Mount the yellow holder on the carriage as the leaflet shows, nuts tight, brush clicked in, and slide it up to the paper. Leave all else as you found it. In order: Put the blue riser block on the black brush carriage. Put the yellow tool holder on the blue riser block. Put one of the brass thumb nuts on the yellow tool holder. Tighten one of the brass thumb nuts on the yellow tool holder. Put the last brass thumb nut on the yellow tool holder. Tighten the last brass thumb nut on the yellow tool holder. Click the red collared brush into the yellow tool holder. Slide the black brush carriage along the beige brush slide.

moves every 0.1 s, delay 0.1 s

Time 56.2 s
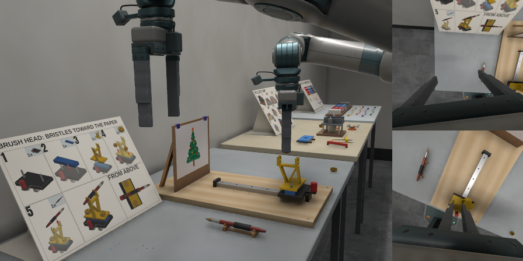C510 R564563500501600501521499598023e595485578 L483525427500600500532500595128e530471357

R501529498
R501515499
hold
hold
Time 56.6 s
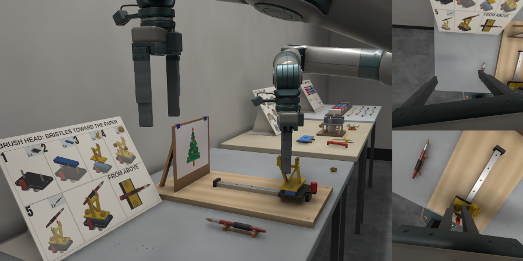C510 R564575498500600500516500599023e592493577 L483525427500600500532500595128e530471357

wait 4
R501500501
hold
hold
R502499501
hold
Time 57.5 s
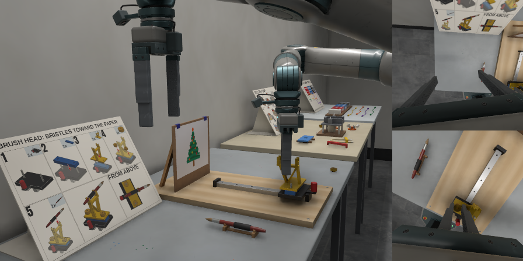C510 R564576499500600500516500599023e592494577 L483525427500600500532500595128e530471357

hold
R501499500
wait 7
R504502498
R507505495
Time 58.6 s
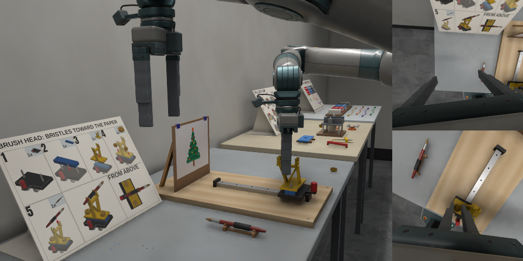C510 R564576499500600500516500599023e592494577 L483525427500600500532500595128e530471357

R510507493
R511508492
R508507494
R505507496
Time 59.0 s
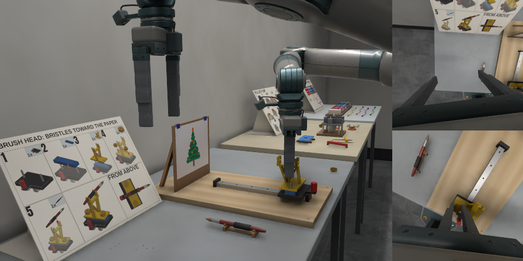C510 R566578497500600500516500599023e591495576 L483525427500600500532500595128e530471357

R503507499
R502508500
R501508500
R501508500
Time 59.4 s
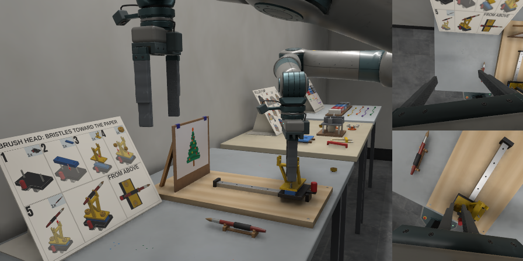C510 R567580496500600500516500599023e590497576 L483525427500600500532500595128e530471357

R501508500
R501508500
R501506500
hold
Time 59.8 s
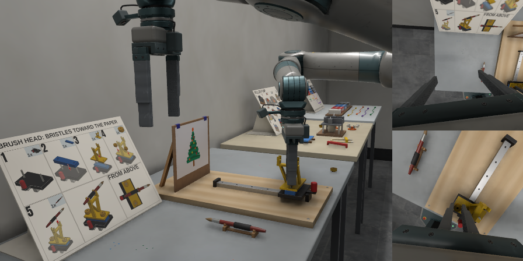C510 R567583496500600500516500599023e590499576 L483525427500600500532500595128e530471357

hold
hold
R501501500500522500500e500500501
R501501500500545500500
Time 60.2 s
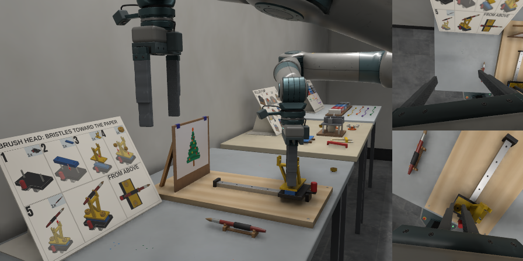C510 R567583496500600500517500599023e590500576 L483525427500600500532500595128e530471357

R501501500500564500500
R501501500500572500500e501506502
R501501500500575500500
R501501500500576500500
